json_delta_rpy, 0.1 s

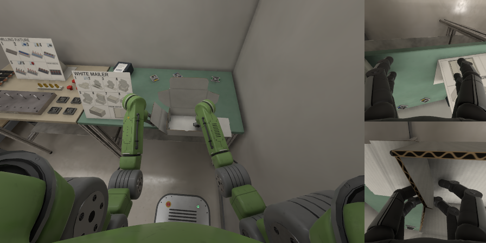R 578 -100 883, 32 -11 -94, -3 99 -13, 12, tips 19 6 140, 18 34 141, -18 7 140, -18 -8 140. L 538 281 941, 31 19 -93, 1 98 21, 126, tips 19 74 147, 18 -74 146, -18 -74 147, -18 74 146. Base. Head 4 56. Camera 101 6 1601, 56 4 -83, 7 -100 0

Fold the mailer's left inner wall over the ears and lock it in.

{"right": {"position": {"x": 0.1, "y": 0.1, "z": -1.0}, "grip": 0.15}, "left": {"position": {"x": -3.9, "y": -5.7, "z": 10.1}, "rotation": {"roll": -1.9, "pitch": 1.4, "yaw": 0.7}}}
